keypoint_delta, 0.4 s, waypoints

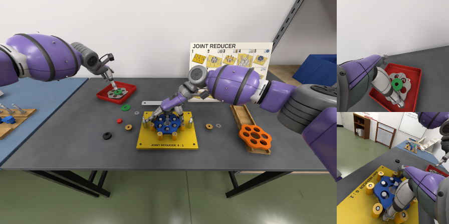R 5 380 310, -3 97 -25, -100 -5 -6, 96, tips 11 -9 123, 27 143 98, 5 120 123, -10 35 63. L -298 329 555, 20 97 11, 42 1 -91, 96, tips 14 7 124, 27 -143 98, 4 -135 117, -10 -35 63. Base. Head 0 45. Camera 417, 0 71 71, 100 0 0

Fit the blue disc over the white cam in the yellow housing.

R500504499500499500500499500t500511502i500501499m498510496r500500501 L500501500t500501500i500498497m500500500r500500500 B500500500 E501500
